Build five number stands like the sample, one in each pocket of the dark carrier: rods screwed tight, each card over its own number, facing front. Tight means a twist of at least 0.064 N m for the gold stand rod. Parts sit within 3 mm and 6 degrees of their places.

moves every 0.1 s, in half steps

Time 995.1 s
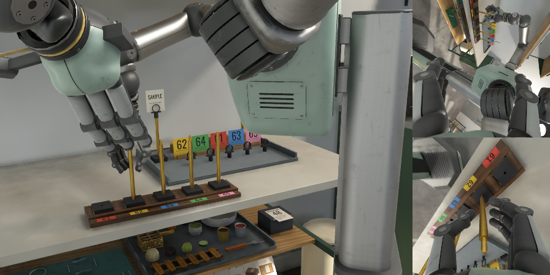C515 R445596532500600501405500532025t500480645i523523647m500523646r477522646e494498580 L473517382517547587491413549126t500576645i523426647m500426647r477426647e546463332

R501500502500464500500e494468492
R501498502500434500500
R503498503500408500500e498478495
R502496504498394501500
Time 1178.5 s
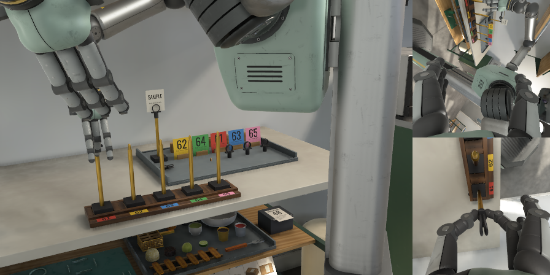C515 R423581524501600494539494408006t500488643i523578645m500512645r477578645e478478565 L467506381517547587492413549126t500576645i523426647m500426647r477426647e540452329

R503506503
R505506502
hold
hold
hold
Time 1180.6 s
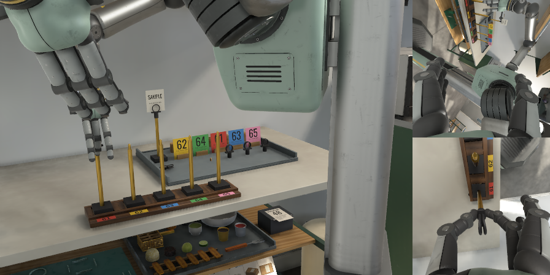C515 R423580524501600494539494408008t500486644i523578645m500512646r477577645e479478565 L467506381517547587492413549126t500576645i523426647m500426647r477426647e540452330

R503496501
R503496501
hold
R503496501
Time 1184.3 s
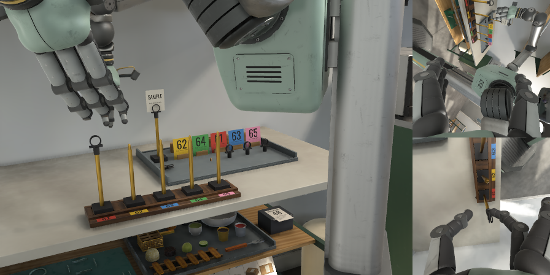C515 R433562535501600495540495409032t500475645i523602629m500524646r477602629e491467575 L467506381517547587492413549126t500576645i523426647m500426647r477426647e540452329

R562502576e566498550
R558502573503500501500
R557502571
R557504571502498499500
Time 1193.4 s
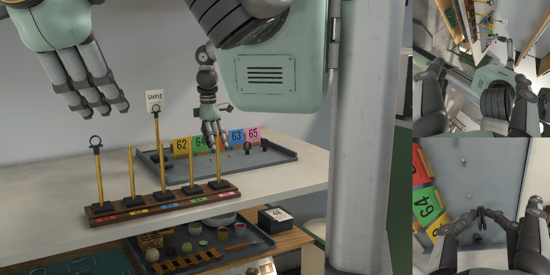C515 R498606623501600498542498409011t500485645i523590640m500513647r477583643e556496600 L467506381517547587492413549126t500576645i523426647m500426647r477426647e540452329

R441470441
R440468443497500499500
R441468445
R441470445
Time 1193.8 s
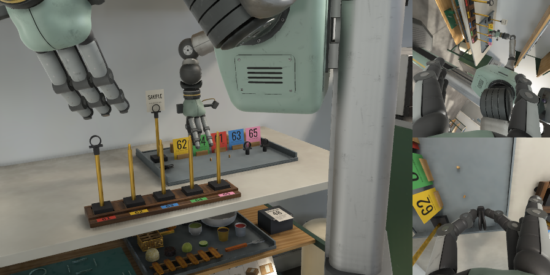C515 R484600611501600497542497409011t500485645i523590640m500513647r477583643e548495600 L467506381517547587492413549126t500576645i523426647m500426647r477426647e540452329

R443472444e454488500
R446470443500502500500
R447468440
R452464440497500499500
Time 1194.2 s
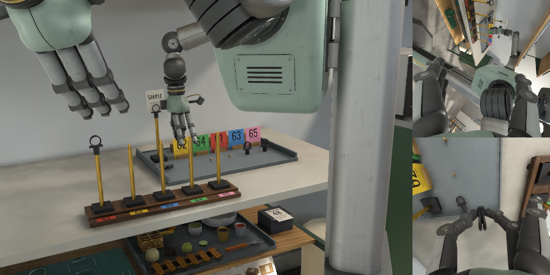C515 R472593599502600497541497409011t500485645i523590640m500513647r477583643e539493600 L467506381517547587492413549126t500576645i523426647m500426647r477426647e540452330

R456460441
R459456437e457480493 Le500500500
R461456436e454466490
R462454438e453458488
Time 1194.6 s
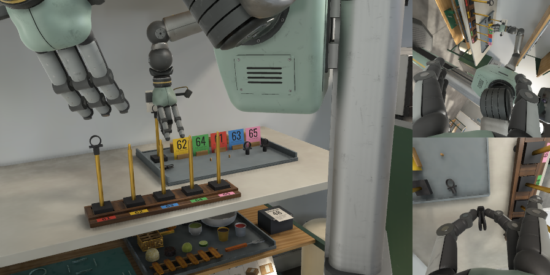C515 R463584586502600497541496409011t500485645i523590640m500513647r477583643e530488598 L467506381517547587492413549126t500576645i523426647m500426647r477426647e540452330

R462452438
R462452438499502498500e448458481
R462454438
R463458436e448460477
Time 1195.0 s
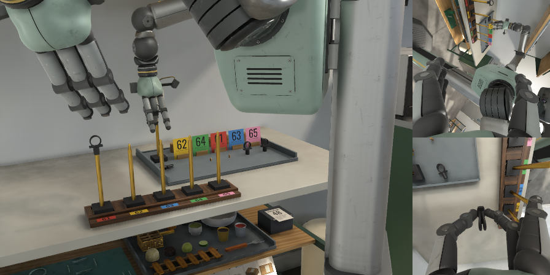C515 R454574572502600497541496409011t500485645i523590640m500513647r477583643e520480595 L467506381517547587492413549126t500576645i523426647m500426647r477426647e540452330

R469468430e451460473
R473476424498500501500
R480484419
R483490416e452488475
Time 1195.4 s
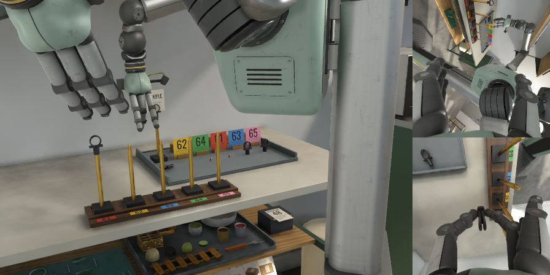C515 R448570556502600496540495409011t500485645i523590640m500513647r477583643e510474590 L467506381517547587492413549126t500576645i523426647m500426647r477426647e540453330

R488496418
R489496420
R490498423
R492496432
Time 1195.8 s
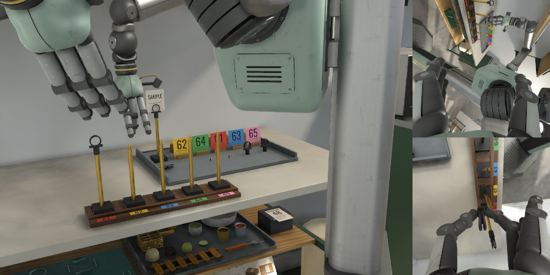C515 R445570538502600496540495409011t500485645i523590640m500513647r477583643e499473584 L467506381517547587492413549126t500576645i523426647m500426647r477426647e540451330

R494500446
R496508467
R499518483
R502516495
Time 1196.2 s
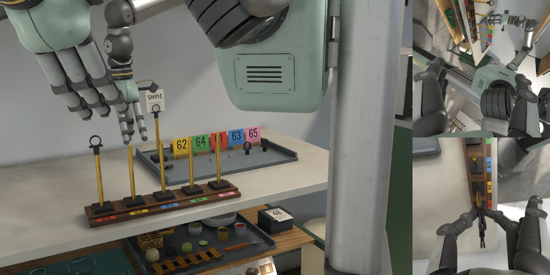C515 R444572531503600496540495409011t500485645i523590640m500513647r477583643e494474580 L467506380517547587492413549126t500576645i523426647m500426647r477426647e540451330

R503510501
R502504504
R503502503
hold
hold
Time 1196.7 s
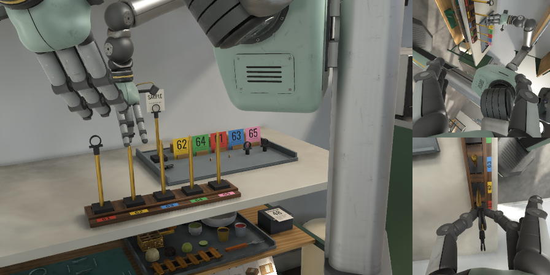C515 R444573532502600496540495409011t500485645i523590640m500513647r477583643e493475580 L467506381517547587492413549126t500576645i523426647m500426647r477426647e540451330

hold
hold
R503500503
R504500505
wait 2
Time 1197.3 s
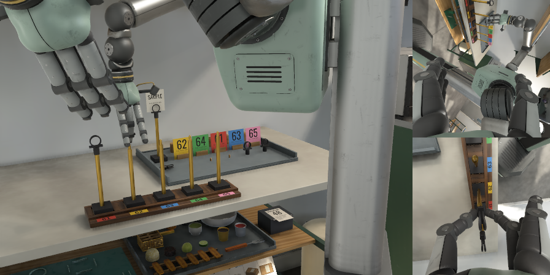C515 R444573532502600496540495409011t500485645i523590640m500513647r477583643e494475580 L467506381517547587492413549126t500576645i523426647m500426647r477426647e540451330

hold
R503500503
R502502504e498494496
R502502504
R503500503
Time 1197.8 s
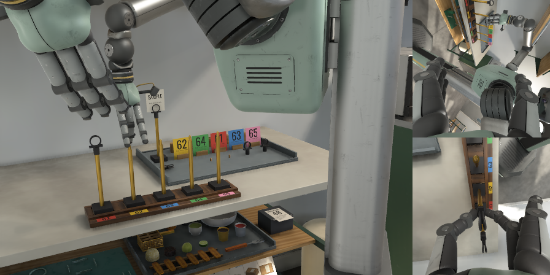C515 R444574532502600496540495409011t500485645i523590640m500513647r477583643e494475580 L467506381517547587492413549126t500576645i523426647m500426647r477426647e540452330

hold
hold
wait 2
R501500502
R501502502
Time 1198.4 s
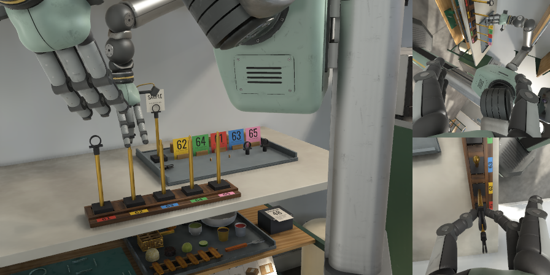C515 R444574533502600496540495409011t500485645i523590640m500513647r477583643e494475580 L467506381517547587492413549126t500576645i523426647m500426647r477426647e540452330

R503502501
R503504501
R503506503
R503506503
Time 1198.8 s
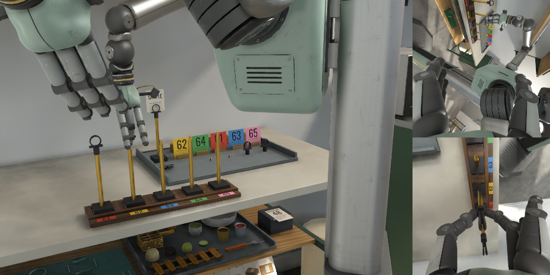C515 R444575533502600496541495409011t500485645i523590640m500513647r477583643e494475580 L467506381517547587492413549126t500576645i523426647m500426647r477426647e540452330

R503506501
R503506501
R503506501
R503504501
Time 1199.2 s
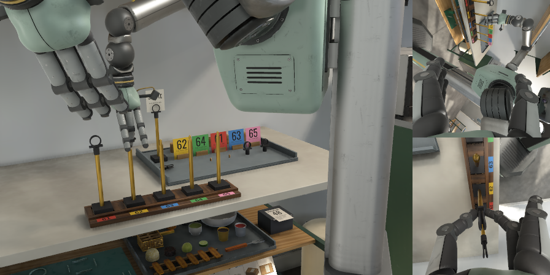C515 R444577533502600496540495409011t500485645i523590640m500513647r477583643e493476580 L467506381517547587492413549126t500576645i523426647m500426647r477426647e540452330

R504504500
R505502502
R505502502
hold
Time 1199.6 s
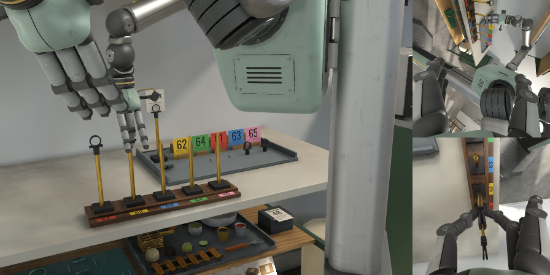C515 R444578533502600496540495409011t500485645i523590640m500513647r477583643e493477580 L467506381517547587492413549126t500576645i523426647m500426647r477426647e540452330

hold
hold
Rt500502499i500501499m500495498
Rt500499500i500501500m500499500
Rm500501500
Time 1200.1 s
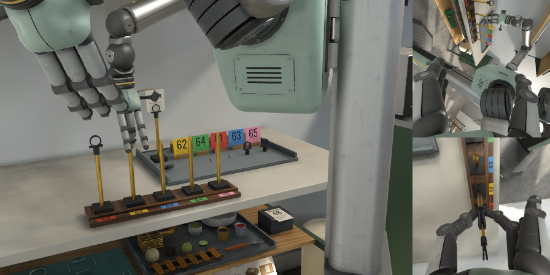C515 R444578533502600496540495409012t500484645i523589640m500514647r477583643e493477580 L467506381517547587492413549126t500576645i523426647m500426647r477426647e540452330

Ri500501499
Rt500499500m500501500
Rm500501500
Rt500495500i500501500m500505500r500501499
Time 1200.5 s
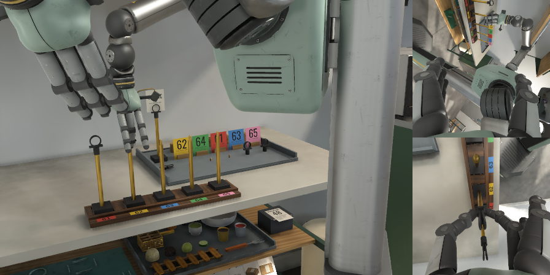C515 R444578533502600496540495409015t500483645i523590639m500515647r477583643e493477580 L467506381517547587492413549126t500576645i523426647m500426647r477426647e540452330

Rt500493500i500507495m500507500r500510494
Ri500509493r500513491
Ri500509493r500513491
Ri500507494r500511492
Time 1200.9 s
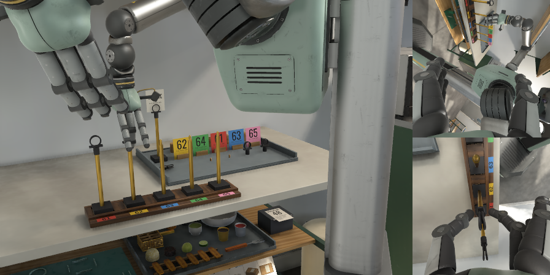C515 R444578533502600496540495409027t500477645i523598633m500522647r477594636e493477580 L467506381517547587492413549126t500576645i523426647m500426647r477426647e540452330

Rr500508494
Ri500502498
Ri500504497r500502498
hold
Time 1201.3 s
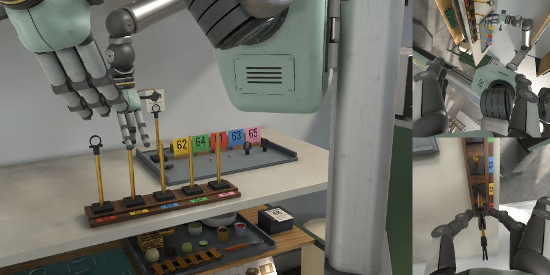C515 R444578533502600496540495409028t500476645i523600631m500522647r477602630e493477580 L467506381517547587492413549126t500576645i523426647m500426647r477426647e540452330

Ri500502498
Ri500501499r500502498
R501498502
R501494502501500502500r500503497
R503488501503500501500
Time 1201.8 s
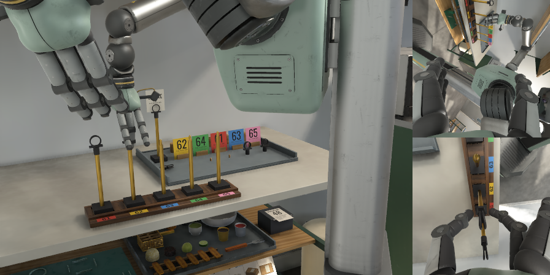C515 R444577533502600496541495409028t500476645i523603629m500522647r477600631e493476580 L467506381517547587492413549126t500576645i523426647m500426647r477426647e540452330

R503486501503500503500
R502486499
R502488499503500501500
hold
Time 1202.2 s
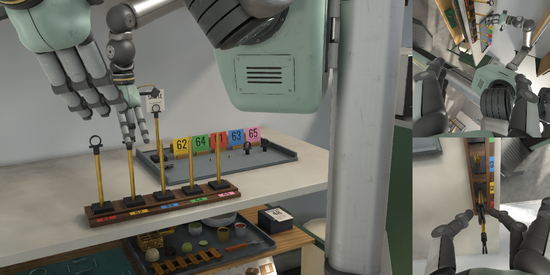C515 R444575533501600498540498409028t500476645i523603629m500522647r477600631e493475580 L467506381517547587492413549126t500576645i523426647m500426647r477426647e540452330

R503496501501500502500
hold
hold
hold
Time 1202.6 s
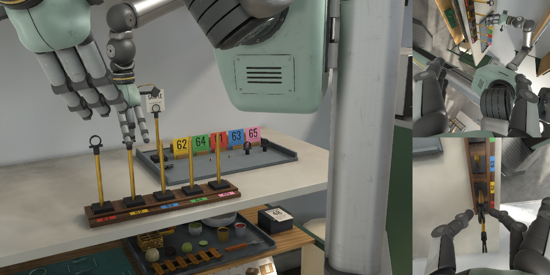C515 R444574533500600499541499409028t500476645i523603629m500522647r477600631e494475580 L467506381517547587492413549126t500576645i523426647m500426647r477426647e540452330

Rt500504500m500496500r500502498
Rt500505500m500494500
Rt500505500m500494500
Rt500505500m500494500
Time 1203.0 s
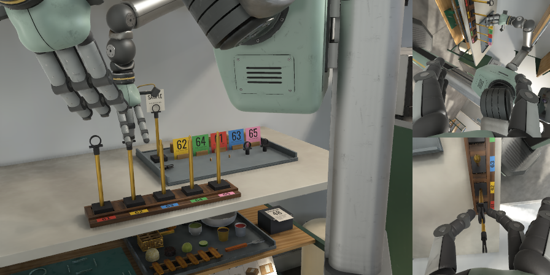C515 R444574533500600499540499409019t500481645i523603629m500517647r477600632e494475580 L467506381517547587492413549126t500576645i523426647m500426647r477426647e540452330

Rt500505500m500494500
Rt500505500m500494500
Rt500505500m500494499
Rt500505500m500494499
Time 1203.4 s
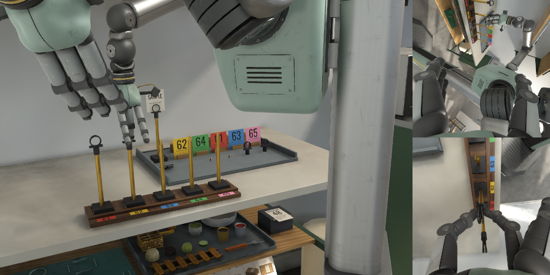C515 R444574533500600499540499409007t500486645i523603629m500511647r477599632e494475580 L467506381517547587492413549126t500576645i523426647m500426647r477426647e540452330

Rt500505500m500494500
R503498501t500505500m500500499
Rt500505498i500499501m500492496
Ri500497503m500490495r500501499
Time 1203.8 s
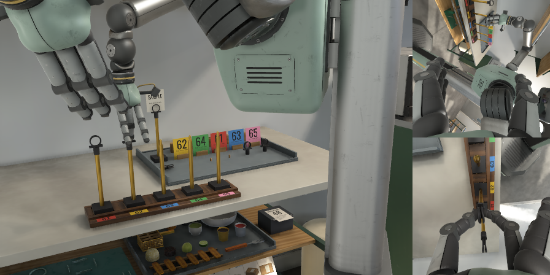C515 R444574533500600498540499409000t500490645i523602629m500507646r477599632e494475580 L467506381517547587492413549126t500576645i523426647m500426647r477426647e540452330

Rt500504498i500496504m500490497
Rt500504498r500500499
Rt500505498m500492497r500500499
Rm500491496r500500499
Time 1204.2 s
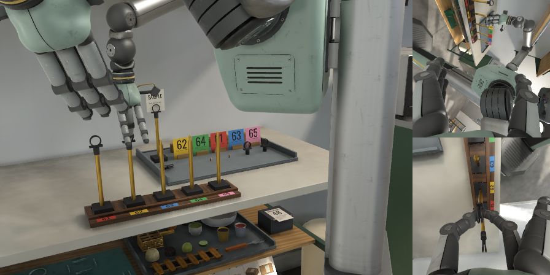C515 R444574532500600498541499409000t500491644i523599633m500505645r477595635e494474580 L467506380517547587492413549126t500576645i523426647m500426647r477426647e540452330

Rt500506497i500499501m500490495r500501499
R503502501t500507497i500498501m500489495
R503504501t500508497m500488494
R503506501t500508496i500499501m500487493
R503508503t500509496i500496503m500485493r500503498
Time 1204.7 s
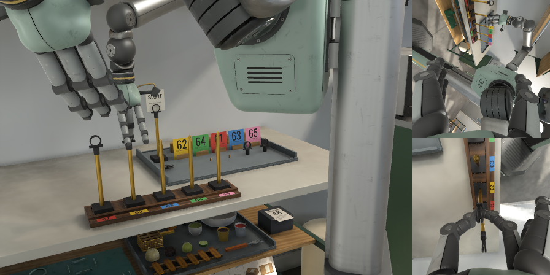C515 R444574532500600499541499409000t500492644i523597634m500505645r477594637e493475580 L467506380517547587492413549126t500576645i523426647m500426647r477426647e540452330

R503512503m500484492
R504514505t500510495i500498501m500483491
R502516505i500498501m500482490r500501499
R502520505t500511495i500497502m500481490
